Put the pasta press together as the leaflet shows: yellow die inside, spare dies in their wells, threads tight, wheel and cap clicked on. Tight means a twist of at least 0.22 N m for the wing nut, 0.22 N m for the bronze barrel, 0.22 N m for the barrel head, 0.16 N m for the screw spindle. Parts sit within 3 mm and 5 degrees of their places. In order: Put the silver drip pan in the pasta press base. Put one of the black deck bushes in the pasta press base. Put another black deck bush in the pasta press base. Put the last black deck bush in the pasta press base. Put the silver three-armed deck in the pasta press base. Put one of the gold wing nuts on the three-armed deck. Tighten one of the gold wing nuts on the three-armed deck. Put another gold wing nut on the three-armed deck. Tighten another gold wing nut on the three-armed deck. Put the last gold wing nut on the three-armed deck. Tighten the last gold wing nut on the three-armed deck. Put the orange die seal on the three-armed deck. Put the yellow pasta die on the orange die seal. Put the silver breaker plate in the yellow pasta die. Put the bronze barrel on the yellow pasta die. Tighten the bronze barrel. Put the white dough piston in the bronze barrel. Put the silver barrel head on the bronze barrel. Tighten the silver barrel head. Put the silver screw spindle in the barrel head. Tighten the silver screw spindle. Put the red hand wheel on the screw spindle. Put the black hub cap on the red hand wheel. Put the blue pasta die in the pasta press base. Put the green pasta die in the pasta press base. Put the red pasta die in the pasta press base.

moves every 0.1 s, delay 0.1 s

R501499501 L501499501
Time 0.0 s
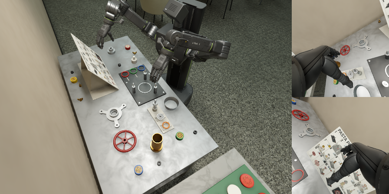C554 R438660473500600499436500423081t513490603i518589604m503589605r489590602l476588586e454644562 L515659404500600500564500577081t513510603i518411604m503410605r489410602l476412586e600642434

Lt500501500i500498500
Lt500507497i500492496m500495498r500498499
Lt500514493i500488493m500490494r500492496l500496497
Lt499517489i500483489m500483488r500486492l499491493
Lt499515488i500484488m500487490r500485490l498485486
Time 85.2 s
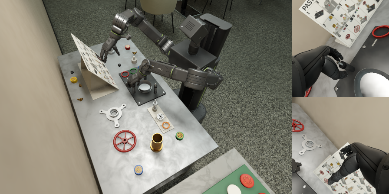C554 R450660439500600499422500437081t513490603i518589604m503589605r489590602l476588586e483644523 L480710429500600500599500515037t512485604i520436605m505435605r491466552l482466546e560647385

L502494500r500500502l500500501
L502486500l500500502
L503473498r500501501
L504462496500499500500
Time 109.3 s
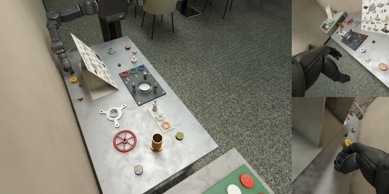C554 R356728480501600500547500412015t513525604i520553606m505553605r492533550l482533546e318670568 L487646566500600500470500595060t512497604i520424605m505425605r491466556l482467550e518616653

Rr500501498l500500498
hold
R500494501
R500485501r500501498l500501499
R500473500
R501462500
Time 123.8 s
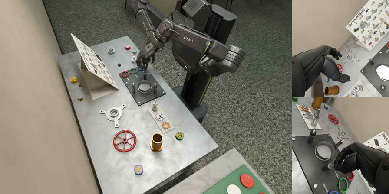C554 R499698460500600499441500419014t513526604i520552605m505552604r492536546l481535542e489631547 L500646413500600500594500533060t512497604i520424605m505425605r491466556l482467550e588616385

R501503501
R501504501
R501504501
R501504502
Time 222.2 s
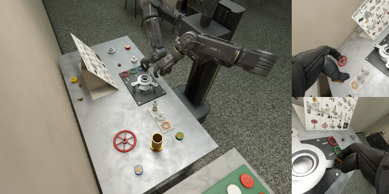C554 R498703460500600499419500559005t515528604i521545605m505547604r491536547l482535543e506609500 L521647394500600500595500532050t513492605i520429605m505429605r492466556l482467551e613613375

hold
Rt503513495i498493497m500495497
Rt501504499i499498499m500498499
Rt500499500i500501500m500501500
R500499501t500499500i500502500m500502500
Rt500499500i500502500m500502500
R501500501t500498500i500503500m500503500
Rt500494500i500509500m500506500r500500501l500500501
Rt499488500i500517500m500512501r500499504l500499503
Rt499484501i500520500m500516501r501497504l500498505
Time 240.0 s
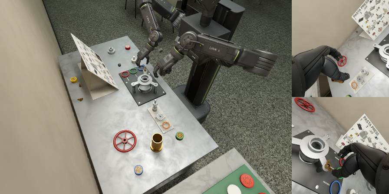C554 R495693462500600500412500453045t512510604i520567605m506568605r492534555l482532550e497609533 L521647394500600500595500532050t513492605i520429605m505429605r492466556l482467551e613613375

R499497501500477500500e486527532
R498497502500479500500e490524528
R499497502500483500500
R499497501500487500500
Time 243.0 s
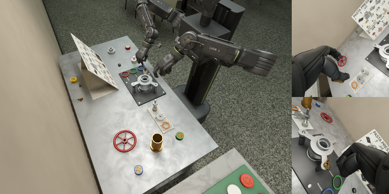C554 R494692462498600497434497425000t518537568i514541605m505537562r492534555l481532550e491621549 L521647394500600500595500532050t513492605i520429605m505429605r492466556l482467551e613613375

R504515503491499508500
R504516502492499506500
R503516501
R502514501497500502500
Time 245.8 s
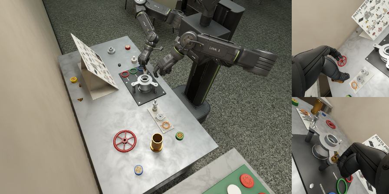C554 R497702464493599485451483414000t518537568i514541605m505537562r492534555l481532550e489637559 L521647394500600500595500532050t513492605i520429605m505429605r492466556l482467551e613613375

R501498501499474500500e506508519
R502499501499474500500e505505514
R504500502499475500500e504503510
R506499501499476500500e503500505
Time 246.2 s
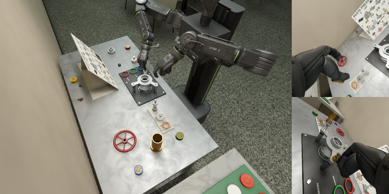C554 R497701465496599484474483405000t518537568i514541605m505537562r492534555l481532550e491639564 L521647394500600500595500532050t513492605i520429605m505429605r492466556l482467551e613613375

R507498500499480500500e501499502
R508498499e499502499
R509499498i500498499e498504498
R509499497
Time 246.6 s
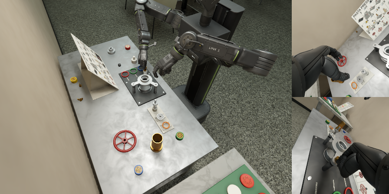C554 R498701465500598483496483402000t518537568i514541605m505537562r492534555l481532550e491639565 L520647394500600500595500532050t513492605i520429605m505429605r492466556l482467551e613613375

R508500496
R507500495i500499500
R507500494
R506499493
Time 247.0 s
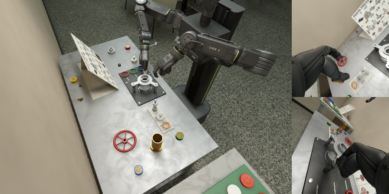C554 R501701463501598482498482402000t518537568i515537603m505537562r492534555l481532550e490640564 L520647394500600500595500532050t513492605i520429605m505429605r492466556l482467551e613613375

R505499492i499504501
R503500492i499503501
R501500492
R499500493
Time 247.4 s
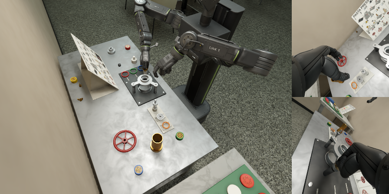C554 R502701461501598482498483402000t518537568i515537604m505537562r492534555l481532550e489640562 L521647394500600500595500532050t513492605i520429605m505429605r492466556l482467551e613613375

R498500493i499503501
R497500493i499504501
R496500494
R495500495i499505502
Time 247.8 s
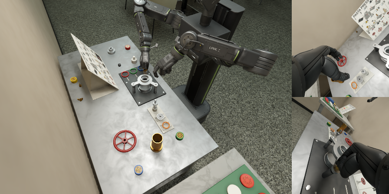C554 R501701459501598483498483402000t518537568i515536603m505537562r492534555l481532550e488640559 L521647394500600500595500532050t513492605i520429605m505429605r492466556l482467551e613613375

R494500496i499506502
R492500496
R492500497i499507502
R492500499
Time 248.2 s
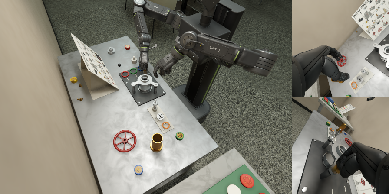C554 R500701458501598482498483402000t518537568i515538604m505537562r492534555l481532550e488640558 L521647394500600500595500532050t513492605i520429605m505429605r492466556l482467551e613613375

R492500501i499507502
R492500502i499507502
R492500503i499508502
R493500504
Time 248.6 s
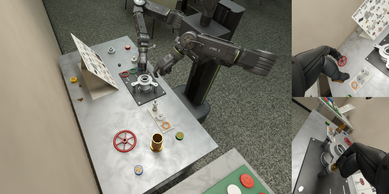C554 R497701457501598482498482402000t518537568i515541605m505537562r492534555l481532550e488639558 L521647394500600500595500532050t513492605i520429605m505429605r492466556l482467551e613613375

R493500506i499504501
R494500507
R495500508
R497500508i499501500
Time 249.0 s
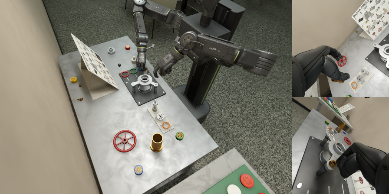C554 R495701458501598482498482402000t518537568i514545606m505537562r492534555l481532550e489639559 L521647394500600500595500532050t513492605i520429605m505429605r492466556l482467551e613613375

R498500508
R500500508i500499500
R501500508i500498500e502507509
R502499509i500497499e503508510
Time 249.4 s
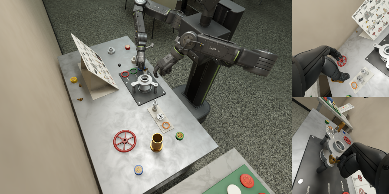C554 R494701461500598482498482402000t518537568i513547606m505537562r492534555l481532550e489639562 L521647394500600500595500532050t513492605i520429605m505429605r492466556l482467551e613613375

R504499508i500495499
R505499508i501494498
R506499507i501492498
R507499506i501492498
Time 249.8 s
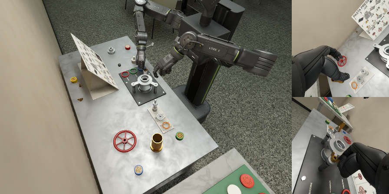C554 R495701463500598482498482402000t518537568i513548607m505537562r492534555l481532550e490642565 L520647394500600500595500532050t513492605i520429605m505429605r492466556l482467551e613613375

R509498505i501491497
R509499503
R501499500i501492497
R498499500i501493498
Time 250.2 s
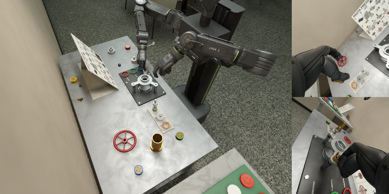C554 R496701464500598482498482402000t518537568i514542605m505537562r492534555l481532550e491642566 L520647394500600500595500532050t513492605i520429605m505429605r492466556l482467551e613613375

Ri500497499
Ri501496499
Ri500501500
Ri499503501
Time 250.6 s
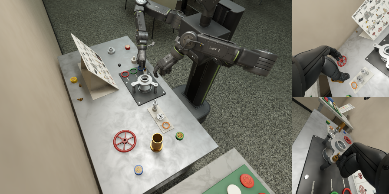C554 R496701464501598482498482402000t518537568i515537603m505537562r492534555l481532550e491642566 L521647394500600500595500532050t513492605i520429605m505429605r492466556l482467551e613613375

Ri499502501
R501500501497497498500i500502501
R501501501494493496500i500501501
R501501502492490495500
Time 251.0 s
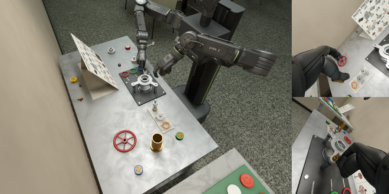C554 R496701464501598482498482402000t518537568i515539604m505537562r492534555l481532550e491642566 L521647394500600500595500532050t513492605i520429605m505429605r492466556l482467551e613613375

R500501502491489494500
R499500502490489494500
R499500501490490494500i500499500
R502500501
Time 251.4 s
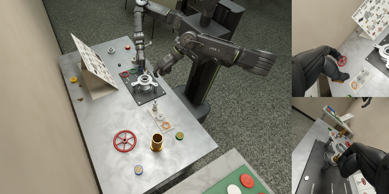C554 R496702465510596474508473404000t518537568i515540605m505537562r492534555l481532550e492646569 L520647394500600500595500532050t513492605i520429605m505429605r492466556l482467551e613613375

R505499502495496498500
R508499501i500501500
R509500501
R510500500
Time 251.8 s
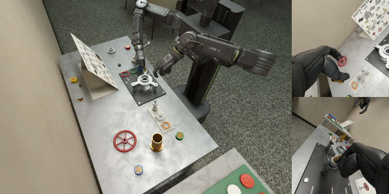C554 R496702465514594468513466407000t518537568i515540605m505537562r492534555l481532550e493650571 L520647394500600500595500532050t513492605i520429605m505429605r492466556l482467551e613613375

R510500499
R509500497i500501500
R508500496
R507499495i500501500
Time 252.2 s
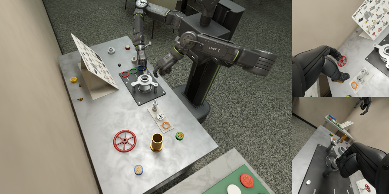C554 R499702464515594468513466407000t518537568i515538604m505537562r492534555l481532550e493650571 L520647394500600500595500532050t513492605i520429605m505429605r492466556l482467551e613613375

R507499494
hold
R504499496i499503501
Ri499505502
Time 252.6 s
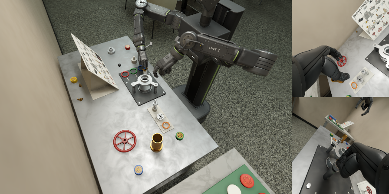C554 R500702463515594468513466407000t518536568i515536603m505537562r492534555l481532550e492649569 L520647394500600500595500532050t513492605i520429605m505429605r492466556l482467551e613613375

hold
hold
Ri498507502
Ri498508502
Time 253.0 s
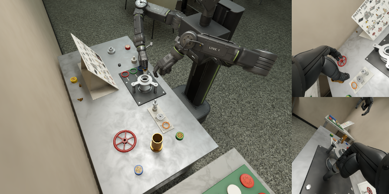C554 R501702463515594468513466407000t518537568i515537603m505537562r492534555l481532550e492649569 L520647394500600500595500532050t513492605i520429605m505429605r492466556l482467551e613613375

R502500497
R502499495
R501499493
R501499492i498508502
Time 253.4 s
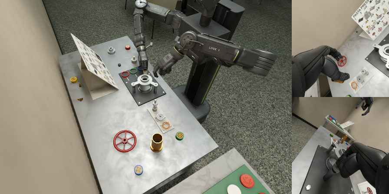C554 R501702462515594468513466407000t518537568i515537604m505537562r492534555l481532550e491649568 L520647394500600500595500532050t513492605i520429605m505429605r492466556l482467551e613613375

R500500491i498511503
R499500490
R497500490i497513504
R501500499500500500500i497515504
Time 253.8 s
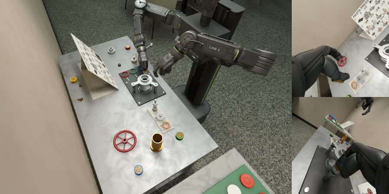C554 R501702461515594468513466407000t518536568i515534602m505537562r492534555l481532550e490648566 L521647394500600500595500532050t513492605i520429605m505429605r492466556l482467551e613613375

hold
Ri496518505
Ri497517505
Ri497517504
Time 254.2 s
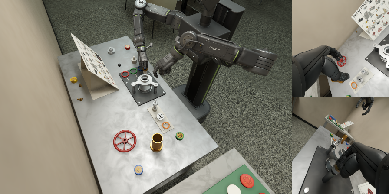C554 R501702461515594468513466407000t518536568i515536603m505537562r492534555l481532550e490648567 L520647394500600500595500532050t513492605i520429605m505429605r492466556l482467551e613613375

Ri497517504
hold
R501500496
R501500495
hold
R502500495i496519504
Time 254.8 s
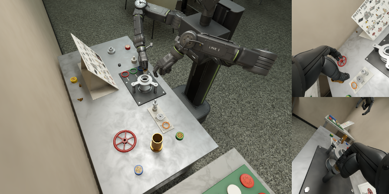C554 R501702461515594468513466407000t518537568i515536603m505537562r492534555l481532550e490648567 L520647394500600500595500532050t513492605i520429605m505429605r492466556l482467551e613613375

Ri496520504
Ri496521504
hold
hold
R502500495
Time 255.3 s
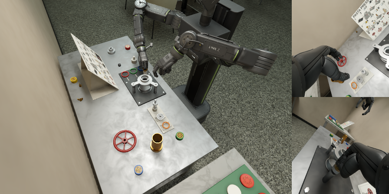C554 R501702461515594468513466407000t518537568i515536603m505537562r492534555l481532550e490648566 L520647394500600500595500532050t513492605i520429605m505429605r492466556l482467551e613613375

R502500494
hold
hold
hold
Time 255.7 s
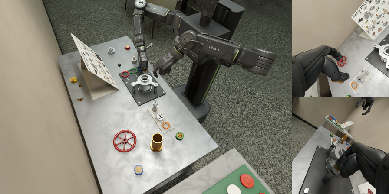C554 R501702460515594468513466407000t518537568i515535603m505537562r492534555l481532550e490648566 L520647394500600500595500532050t513492605i520429605m505429605r492466556l482467551e613613375

hold
hold
R502500494
hold
R502500494
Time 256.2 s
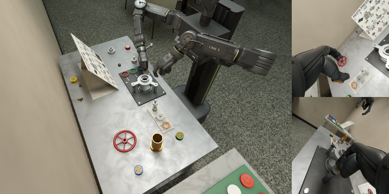C554 R501702460515594468513466407000t518537568i515535603m505537562r492534555l481532550e490648566 L520647394500600500595500532050t513492605i520429605m505429605r492466556l482467551e613613375

hold
hold
Ri496522505
hold
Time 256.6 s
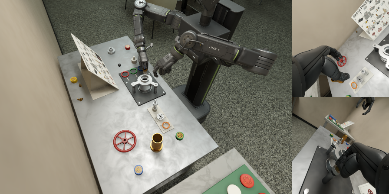C554 R501702460515594468513466407000t518537568i515535603m505537562r492534555l481532550e490648565 L520647394500600500595500532050t513492605i520429605m505429605r492466556l482467551e613613375

hold
R501500494
R501500493
Ri496523505
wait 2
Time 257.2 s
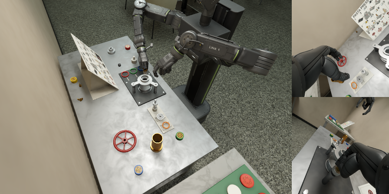C554 R501702459515594468513466407000t518536568i516534602m505537562r492534555l481532550e490648565 L520647394500600499595500532050t513492605i520429605m505429605r492466556l482467551e613613375

Ri496524506
hold
hold
R500500494i496523506
Ri496524506
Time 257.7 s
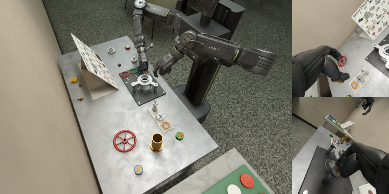C554 R501702459515594468513466407000t518537568i516533602m505537562r492534555l481532550e489648565 L520647394500600500595500532050t513492605i520429605m505429605r492466556l482467551e613613375

R500500493i496525506
Ri495526507
Ri495527507
Ri495528508
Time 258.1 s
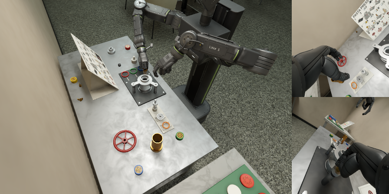C554 R501702459515594468513466407000t518537568i516533601m505537562r492534555l481532550e489648564 L520647395500600499595500532050t513492605i520429605m505429605r492466556l482467551e613613375

Ri495529507
hold
Ri495531507
hold
Ri495532507
hold
Ri494533506
R500500493i494534506
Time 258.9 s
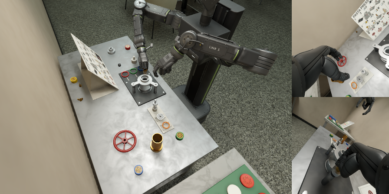C554 R501702459515594468513466407000t518537568i516533602m505537562r492534555l481532550e489648564 L520647395500600499595500532050t513492605i520429605m505429605r492466556l482467551e613613375

hold
Ri494534505
hold
Ri494535505
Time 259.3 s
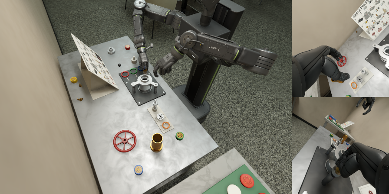C554 R502702459515594468513466407000t518537568i515534602m505537562r492534555l481532550e489647564 L521647394500600499595500532050t513492605i520429605m505429605r492466556l482467551e613613375

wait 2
R500500496
R501499498
R501497499
R501493499
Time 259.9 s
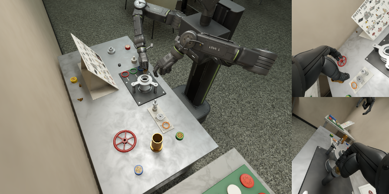C554 R502702459515594468513466407000t518537568i515536603m505537562r492534555l481532550e489648564 L521647394500600500595500532050t513492605i520429605m505429605r492466556l482467551e613613375

R501489498i495533504
R500485497
R499482497i496530501
R500484500i501493500
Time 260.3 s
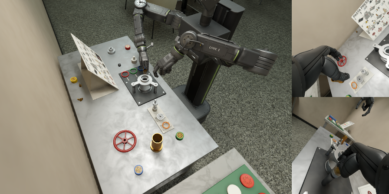C554 R502699459515594468513466407000t518537568i511562608m505537562r492534555l481532550e490647565 L521647394500600500595500532050t513492605i520429605m505429605r492466556l482467551e613613375

R501484502i503480499
R502485502i503480498
R502486501i502488498
R501488500i501492498e501493500
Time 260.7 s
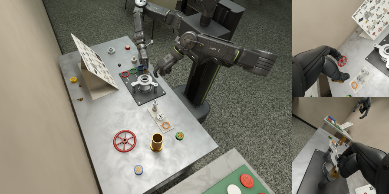C554 R502695459515594468513466407000t518537568i513548607m505537562r492534555l481532550e491646566 L521647394500600500595500532050t513492605i520429605m505429605r492466556l482467551e613613375

R501490500
R501493501
R501495501
hold
